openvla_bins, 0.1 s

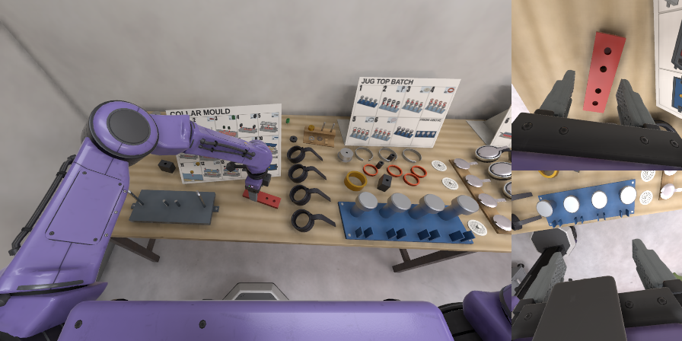R 583 -89 359, 0 57 82, 100 0 0, 94. L 4 75 745, 0 57 82, 36 -76 54, 58. Base. Head 0 55. Camera 1521, 0 -58 -82

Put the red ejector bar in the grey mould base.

128 128 128 128 128 128 255 128 128 128 128 128 128 156 128 128 128 128 128
